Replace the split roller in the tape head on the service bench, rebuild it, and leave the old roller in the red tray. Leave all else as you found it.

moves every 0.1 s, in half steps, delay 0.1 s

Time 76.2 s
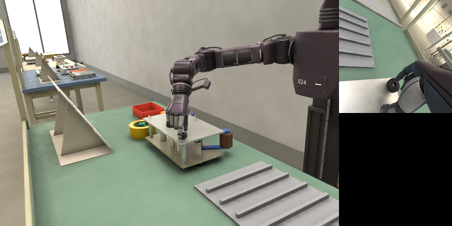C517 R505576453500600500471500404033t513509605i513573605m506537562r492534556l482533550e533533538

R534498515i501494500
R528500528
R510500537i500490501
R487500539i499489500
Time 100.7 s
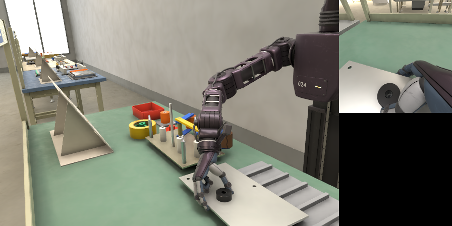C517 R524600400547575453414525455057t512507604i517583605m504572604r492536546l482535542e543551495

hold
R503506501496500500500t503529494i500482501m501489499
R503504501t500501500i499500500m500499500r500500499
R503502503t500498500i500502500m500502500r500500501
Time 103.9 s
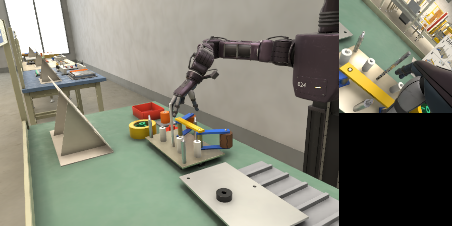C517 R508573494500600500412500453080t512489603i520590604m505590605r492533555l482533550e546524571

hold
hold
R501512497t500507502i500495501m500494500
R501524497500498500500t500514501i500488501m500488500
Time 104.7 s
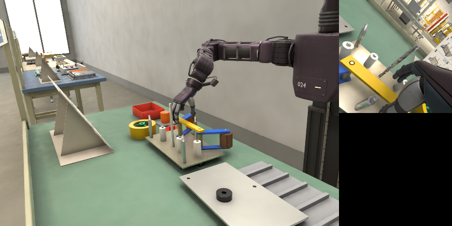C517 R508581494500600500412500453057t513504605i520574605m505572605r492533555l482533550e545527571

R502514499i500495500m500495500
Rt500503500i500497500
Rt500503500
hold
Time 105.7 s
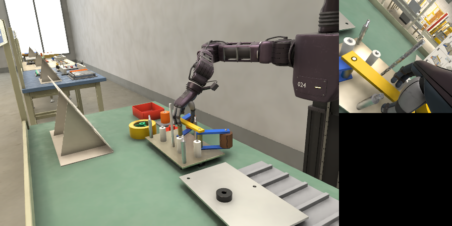C517 R508583494500600500412500453038t513512605i520563605m505562605r492533555l482533550e545528570

Rt500505500i500495500m500495500
Rt500505500i500495500m500495500
Rt500506500i500495500m500495500
Rt500506500i500495500m500495500
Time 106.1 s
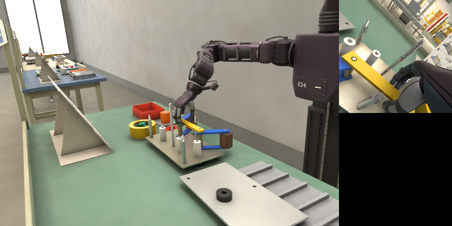C517 R508583494500600500412500453026t513517605i520557605m505556605r492533555l482533550e545528570

Rt500506500i500495500m500495500
Rt500506500i500494500m500499500
Rt500507498i499497499m500497498
Rt501518494i498492497m500491496r500501498l500501499
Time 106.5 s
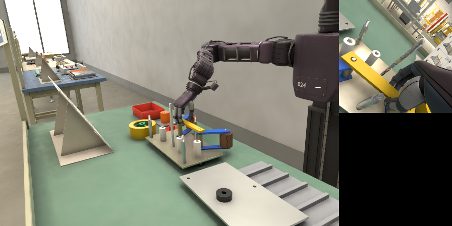C517 R508583494500600500412500453019t513521605i520553606m505553606r492533555l482533550e545528570

Rt503528488i498487494m499486493r500500497l500500498
R502496499495500498500t503529488i498485494m499485493
R502488499486500492500t503529488i498484494m499485493r500500498l501500498
R504480500484500493500r500500498l501501498
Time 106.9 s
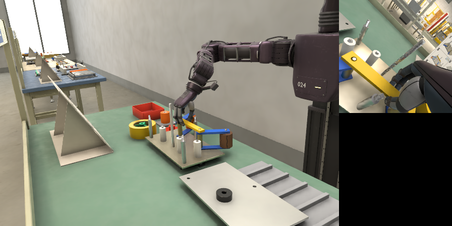C517 R508582494502600498412500453016t513524604i520552605m505552605r492533552l482533548e546528572

R504472500r500500498
R510460492497498499500i497485494r500500498l500500498e503478501
R515444479500496500500e495476493
R530446461500494500500t504529487r500500498l500500498e488480481
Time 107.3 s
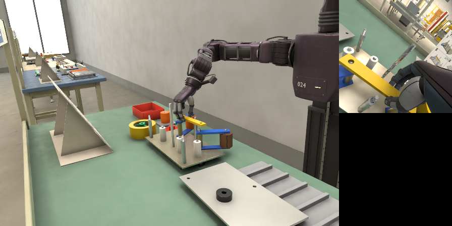C517 R509577494504600492412500452016t512523605i521552605m506552605r492534550l483534546e547526573

R548466436500492500500e476484460
R561484419500490500500e468486444
R567494412500492500500t504529488r499501499l500501499e464486430
R567500412500492500500e465492421
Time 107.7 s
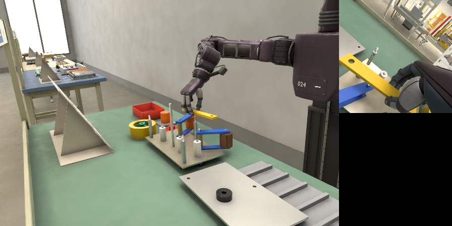C517 R519569480504600492415499447016t512523604i521552605m506552605r492534549l482534544e540522561

R567502412500492500500e468492412
R567504414499492498500e474484409
R567508414499492498500t505529488r500501499l500501499e481472402
R567512414500492500500e489466393
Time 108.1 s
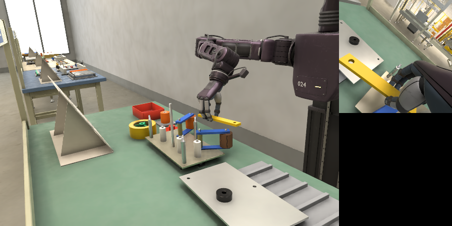C517 R533570461505600493418500442016t513523604i521552605m506552605r491534548l482535543e534518542

R567514414500492500500e498462389
R567518414498492501500e504472389
R566522416498492501500e511488391
R566524416500492500500e516496393
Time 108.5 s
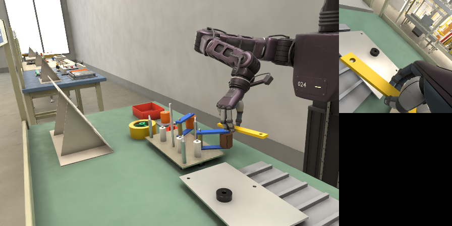C517 R546574443505600493422500438016t514523604i521552605m506552605r491535547l482535543e535513518

R566528416500492500500e527496391
R564532417498492501500e529508399
R563534420498490501500e532524406
R563534420500492500500e536530411
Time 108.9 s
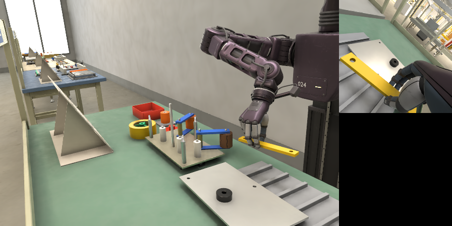C517 R559581426506600493425500433016t514523604i521552605m506552605r491535547l482535543e540514497

R563536420500492500500e538550417
R561536420498492501500e536578428
R560540423497492499500
R546546441497494499500e534604459
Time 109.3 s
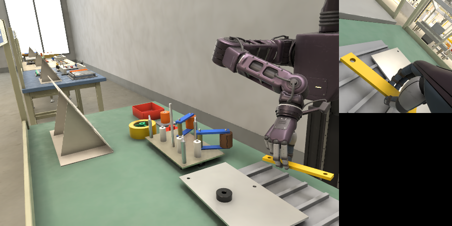C517 R572588409506600494430500429016t514523604i521552605m506552605r491535547l482535543e549527480

R523554472498494501500e519612488
R506552493e507588508
R499538503e505556509
R499524503e503534507
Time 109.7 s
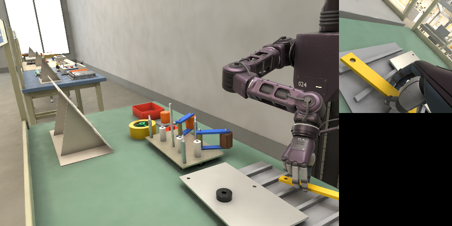C517 R577599403507600494432500427016t514523604i521552605m506552605r491535547l482535543e552545479

R501510502500500500500
hold
hold
hold
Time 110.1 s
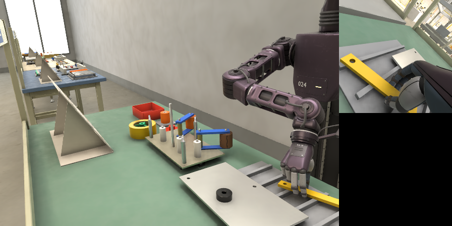C517 R576601403507600494432500427016t514523604i521552605m506552605r491535547l482535543e552547480

hold
R501500502
hold
R500500500
R500500500t502530488m498486494r500501500
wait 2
Rt501516495i498492497m500493497
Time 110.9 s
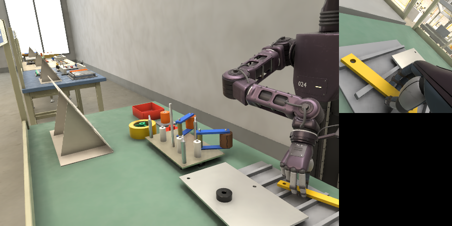C517 R576601403507600494432500427016t513523605i521552605m504552605r492536547l482535543e552547480

R501498502t501500500i501500500m501500500r500499500
Rt501498500i500502500m501502500
R502494499t501496500i500504500m501504500
R502480499t500492500i500511500m501511500r500500501l500499501
R500464504501496502500t499488500i500514500m500514500r500499505l501497503
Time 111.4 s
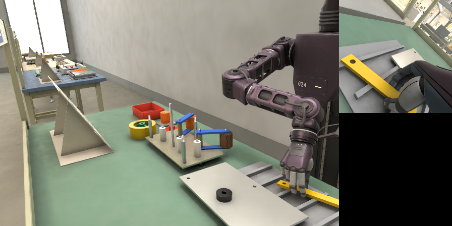C517 R576599403507600494432500427026t514518605i521557605m505557605r492535547l482535543e551546480

R485454527501488502500t499492500m500511500l500499504
R467452549501482502500t499497500i499505500l500499503e450446554
R453460572501478502500r500500502l500501503e443438574
R444470584501476504500r500500502e441446596
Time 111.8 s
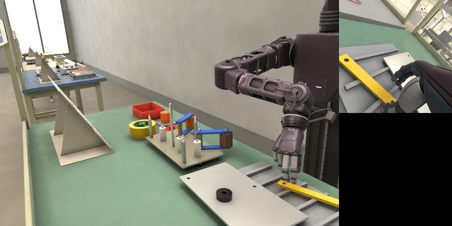C517 R570590412506600495441499419044t513511605i520568606m505568605r492534552l482533547e543536490

R443474591503476503500l500500501e449462606
R443476591503476501500r500500502l500500501
R441476591503476501500
R440478590503476501500r500500502l500500501
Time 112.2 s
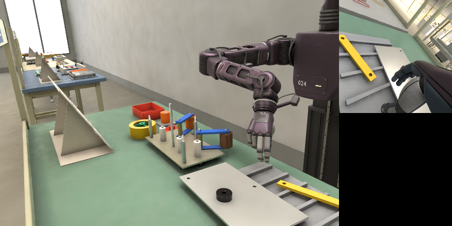C517 R558585431505600496456499410044t513511605i520568606m505568605r492534554l482534549e534530513

R442476589501476504500
R444476588501476504500l501499501
R444476588503476503500
R442474589503476501500
